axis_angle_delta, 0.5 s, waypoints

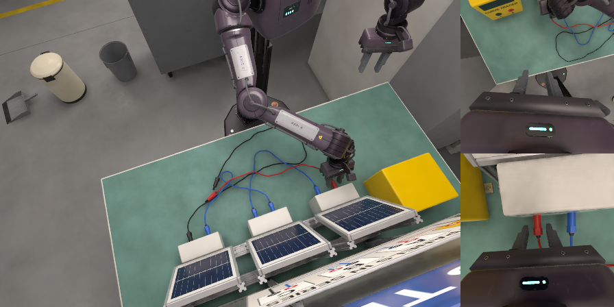R 636 -144 59, 34 -8 -94, -24 -97 0, 36. L 444 31 412, 11 -8 -99, -56 -83 1, 36. Base. Camera 693 -595 1092, -35 17 -92, 55 83 -6

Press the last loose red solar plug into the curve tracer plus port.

right position: -2.8 -1.1 4.1; rotation: -0.19 0.89 -0.42 0.3
left position: 3.4 -2.7 -11.4; rotation: -0.27 -0.33 -0.90 10.2
base: 0.0 0.0 0.0
